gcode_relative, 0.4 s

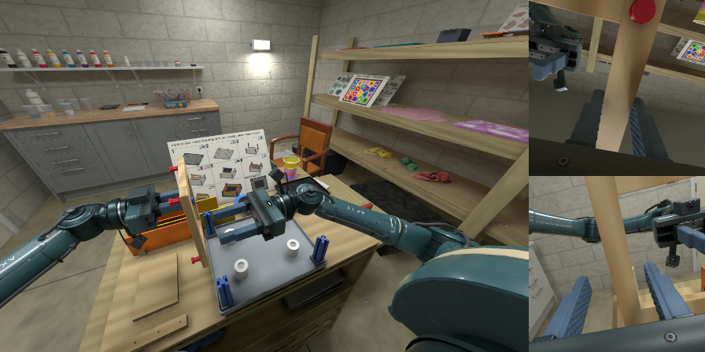R 375 -52 251, -1 100 0, 100 1 0, 56. L 502 7 250, 1 -100 0, 100 1 -1, 28. Base. Head -23 33. Camera 111 -35 535, 77 -33 -54, -39 -92 0

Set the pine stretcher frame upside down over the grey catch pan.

T1 G91 G1 X2.0 Y38.9 Z0.5
T2 G91 G1 X0.0 Y0.0 Z0.0 A0.0 B0.0 C0.0 S0.3
